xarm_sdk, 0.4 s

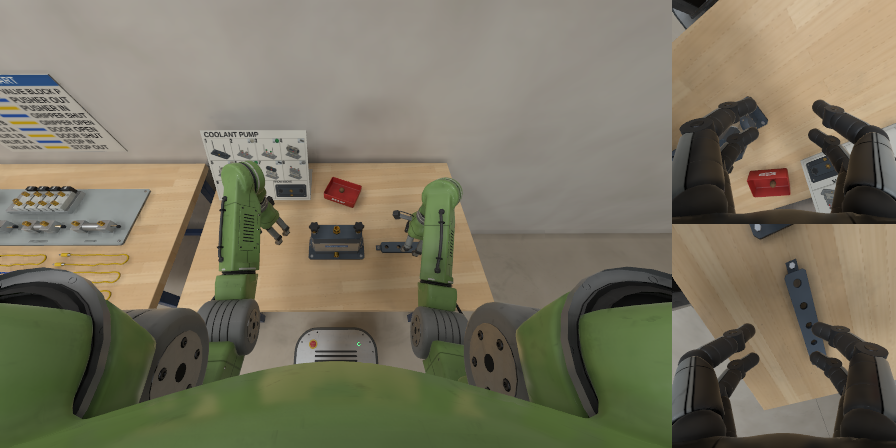R 428 -253 164, 0 1 -100, 95 -31 0, 59, tips 19 -38 147, 18 37 147, -18 38 146, -18 -38 147. L 441 209 203, 0 -1 -100, 52 85 -1, 58, tips 18 37 147, 18 -37 147, -18 -37 147, -18 37 147. Base. Head 0 60. Camera 99 0 847, 50 0 -87, 0 -100 0
right.set_servo_cartesian([428.0, -252.9, 164.0, 180.0, -0.5, 71.8])
right.set_gripper_position(397)
right.move_thumb(18.7, -37.5, 146.5)
right.move_index(18.4, 37.4, 146.6)
right.move_middle(-18.4, 37.9, 146.5)
right.move_ring(-18.4, -37.5, 146.5)
left.set_servo_cartesian([441.4, 208.7, 202.6, -179.4, 0.0, 148.5])
left.set_gripper_position(392)
left.move_thumb(18.4, 37.1, 146.5)
left.move_index(18.4, -37.0, 146.5)
left.move_middle(-18.4, -37.2, 146.8)
left.move_ring(-18.4, 37.2, 146.7)
base.move(0.0, 0.0, 0.0)
head.move(-0.1, 59.9)

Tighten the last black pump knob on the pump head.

right.set_servo_cartesian([428.0, -252.9, 164.1, 179.9, -0.4, 71.8])
right.set_gripper_position(400)
right.move_index(18.4, 36.9, 146.7)
right.move_middle(-18.4, 37.8, 146.5)
right.move_ring(-18.4, -37.1, 146.6)
left.set_servo_cartesian([434.8, 245.9, 180.7, -179.8, -0.2, 148.5])
left.set_gripper_position(404)
left.move_thumb(18.3, 37.3, 146.5)
left.move_index(18.4, -37.9, 146.5)
left.move_middle(-18.4, -37.6, 146.8)
left.move_ring(-18.4, 37.6, 146.8)
head.move(0.0, 59.8)
